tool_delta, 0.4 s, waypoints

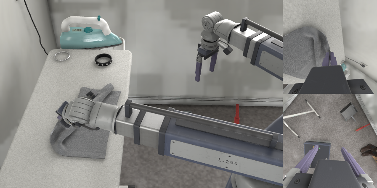R 249 865 1057, 0 100 0, 73 0 68, 80. L -267 794 747, -45 70 56, -72 -65 24, 4. Camera 1760, -1 68 73, 100 1 0

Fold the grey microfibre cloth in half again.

R499500499500500500500 L499429444511484527496
